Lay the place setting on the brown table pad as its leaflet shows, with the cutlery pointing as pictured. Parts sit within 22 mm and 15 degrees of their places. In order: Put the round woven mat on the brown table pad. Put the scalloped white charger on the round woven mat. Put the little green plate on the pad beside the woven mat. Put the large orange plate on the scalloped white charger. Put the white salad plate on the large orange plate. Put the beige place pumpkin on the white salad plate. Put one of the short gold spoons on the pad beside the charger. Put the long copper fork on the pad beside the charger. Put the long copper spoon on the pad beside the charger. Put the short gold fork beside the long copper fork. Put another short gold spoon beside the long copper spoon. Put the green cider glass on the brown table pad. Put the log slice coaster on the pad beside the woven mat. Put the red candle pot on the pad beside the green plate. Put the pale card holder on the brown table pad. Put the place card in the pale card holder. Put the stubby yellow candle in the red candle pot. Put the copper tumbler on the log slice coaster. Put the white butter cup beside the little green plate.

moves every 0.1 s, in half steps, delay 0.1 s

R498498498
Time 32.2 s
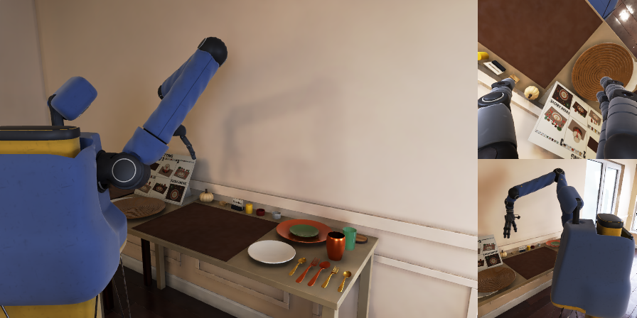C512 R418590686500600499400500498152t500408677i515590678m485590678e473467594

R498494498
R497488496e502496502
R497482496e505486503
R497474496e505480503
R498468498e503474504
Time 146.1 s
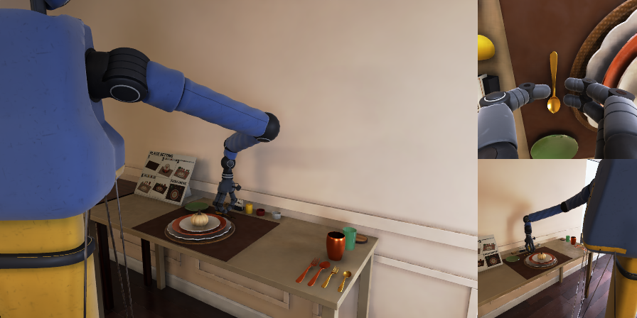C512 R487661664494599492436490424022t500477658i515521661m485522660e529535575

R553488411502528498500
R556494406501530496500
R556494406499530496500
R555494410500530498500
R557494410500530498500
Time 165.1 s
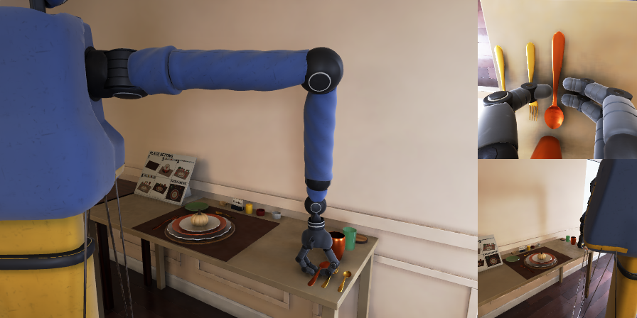C512 R574669526507600495418509557013t500481659i515517660m485517660e551489476

Ri500495500m500495500
Rt500504500i500495500m500495500
Rt500499500i500495500m500495500
Ri500500499m500495500
Rt500501499i500499499m500500499
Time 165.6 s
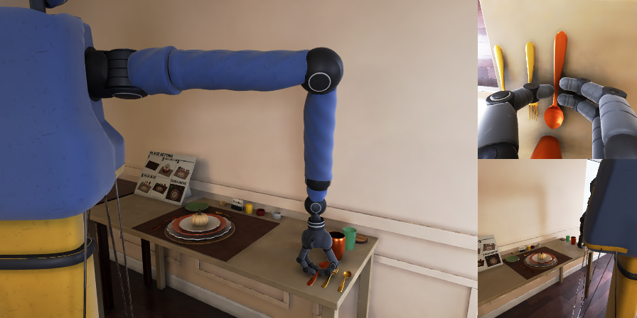C512 R574669527507600495418508557007t500482659i515512661m485510661e551489476

Rt500504498i500498499m500500499
Rt500505498i500497499m500500499
Rm500498499e503500520
R496492499
R496488499e503494516
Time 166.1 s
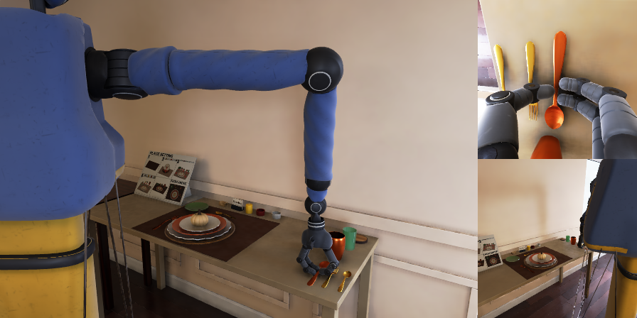C512 R574669527507600495418508557004t500485658i515512660m485511660e551489476

R498482500i500497499m500498499
R494478501m500498499
R474476516500502502500
R449476534502502502500m500498499
R429482552503502504500t500502499
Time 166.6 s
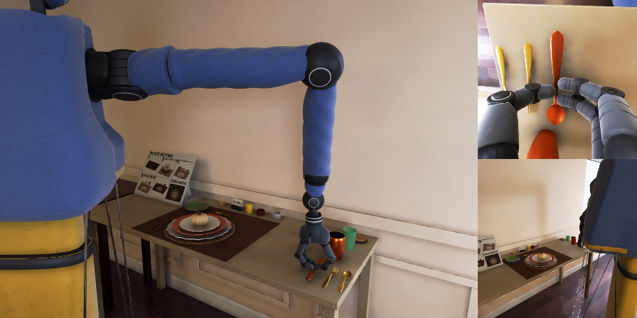C512 R568664531506600496419507558001t500486658i515510659m485510659e550486475

R418490560503502504500e507516529
R413496564503500506500e508520537
R413496563503500506500e509520543
R414496560503502506500e507516543
R414494560503502506500e508518547
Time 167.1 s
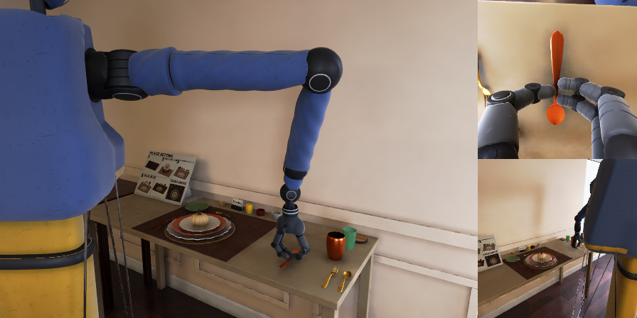C512 R547663548502600499419503559001t500486658i515510659m485510659e552490483

R412494561503500506500e508518551
R413494563505500505500e507516558
R413496563505502505500e506516562
R414496560503502506500e504520562
R415494562503500506500
